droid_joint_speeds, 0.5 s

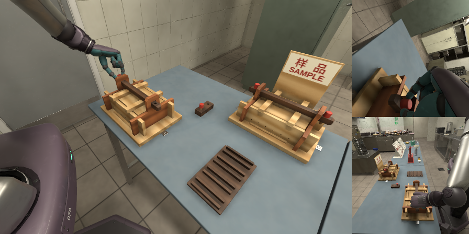R joints -78 52 0 78 124 -62 -97, 319 504 143, 21 -40 -89, 94 34 6, 10, tips 15 29 124, 16 63 126, 7 45 63, -10 43 56, -22 42 50. Torso joints 705. Base. Camera 269 -184 487, 31 67 -67, 91 -41 0

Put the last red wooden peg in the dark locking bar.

[0.08, -0.18, 0.04, 0.05, 0.02, -0.04, -0.13, 0.78, 0.000, -0.009, 0.000, 0.001, 0.011, 0.000, 0.000, -0.003, 0.021, 0.001, -0.003, 0.014, 0.001, -0.005, 0.012, 0.000, 0.000, 0.000, 0.000]
